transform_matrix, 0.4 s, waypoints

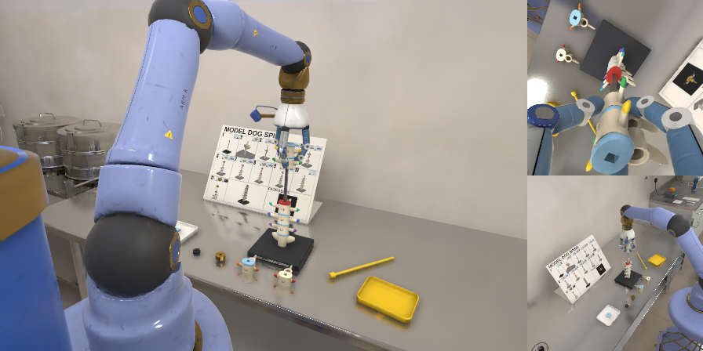R 528 -183 273, 0 0 -100, 95 -31 0, 21, tips 0 -21 146, 14 9 147, -11 13 147. Base. Camera -270 -190 525, 93 8 -35, 10 -99 4
matrix: 0.313 0.950 0.000 0.528 0.950 -0.313 0.002 -0.183 0.002 -0.001 -1.000 0.273; gripper: 0.021; thumb: 0.000 -0.021 0.146; index: 0.014 0.009 0.147; middle: -0.011 0.013 0.147
base: 0.000 0.000 0.000

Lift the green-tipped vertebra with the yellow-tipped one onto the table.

matrix: 0.315 0.949 -0.001 0.529 0.949 -0.315 0.002 -0.185 0.002 -0.001 -1.000 0.297; gripper: 0.007; thumb: 0.000 -0.007 0.139; index: 0.008 0.006 0.145; middle: -0.004 0.008 0.144
